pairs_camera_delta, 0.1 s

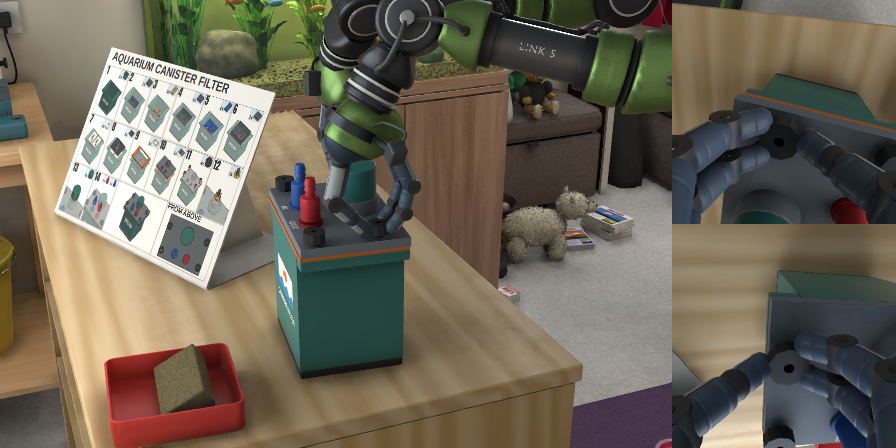R 6 -71 1317, 2 96 27, 40 24 -88, 13, tips 0 -15 144, 12 15 146, -12 15 146. L 46 -3 1159, 13 87 47, -92 28 -26, 13, tips 0 15 144, 12 -16 146, -12 -15 145. Base. Camera 672, -2 -92 -40

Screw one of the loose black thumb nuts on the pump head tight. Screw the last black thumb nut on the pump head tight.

R: position x=+1 y=-2 z=-1 rotation rx=+0.6 ry=+21.1 rz=+9.2 grip=-13 thumb thumb_x=+0 thumb_y=+25 thumb_z=-13 index index_x=+0 index_y=-20 index_z=-8 middle middle_x=+0 middle_y=-21 middle_z=-9 | L: position x=-1 y=-2 z=+1 rotation rx=+1.1 ry=+20.5 rz=+9.2 grip=-13 thumb thumb_x=+0 thumb_y=-26 thumb_z=-14 index index_x=+0 index_y=+22 index_z=-10 middle middle_x=+0 middle_y=+19 middle_z=-8 | base forward=+0 left=+0 turn_left=+0.0
